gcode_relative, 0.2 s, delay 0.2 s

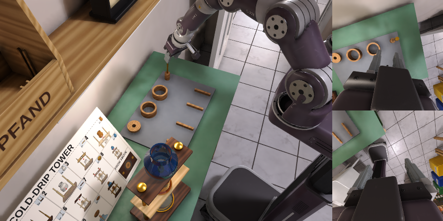R 336 -242 333, 0 0 -100, 0 -100 0, 94. L 603 83 207, 37 -7 -93, -17 -99 1, 36. Base. Camera 35 754 959, 41 -46 -79, -74 -67 1

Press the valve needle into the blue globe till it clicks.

T2 G91 G1 X9.7 Y-8.2 Z-11.6 A-0.1 B-0.6 C-1.0 S35.6
